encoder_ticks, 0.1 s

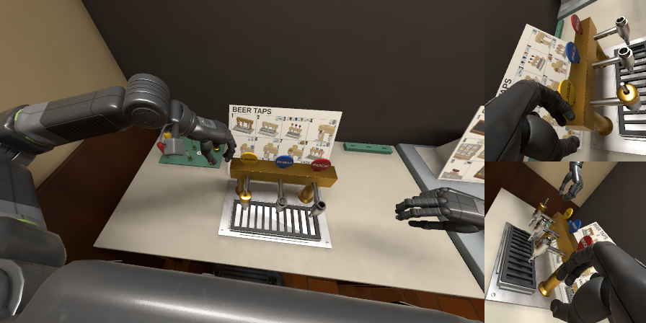R joints 107 114 -112 111 142 -71 -84, 251 -387 222, 14 38 -91, 31 86 41, 26, tips 15 26 124, 24 67 126, 7 68 126, -10 40 66, -21 39 60. L joints 87 57 -77 131 85 -63 17, 348 104 270, 0 0 -100, -51 86 0, 20, tips 15 -29 125, 24 -64 125, 7 -64 126, -10 -40 66, -21 -39 59. Torso joints 325. Base. Head 7 52. Camera 74 8 628, 60 7 -80, 12 -99 0
3269,3346,770,3316,3662,1237,1087,26,15,26,124,24,67,126,7,68,126,-10,40,66,-21,39,60,3042,2695,1173,3543,3014,1333,2241,20,15,-29,125,24,-64,125,7,-64,126,-10,-40,66,-21,-39,59,325,0,0,2048,2125,2636

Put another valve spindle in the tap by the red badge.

3269,3346,770,3316,3662,1238,1087,26,15,25,124,24,66,126,7,68,126,-10,40,66,-21,39,60,3022,2738,1176,3494,3031,1346,2173,20,15,-29,125,24,-64,125,7,-64,126,-10,-40,66,-21,-39,59,325,0,0,2048,2124,2636
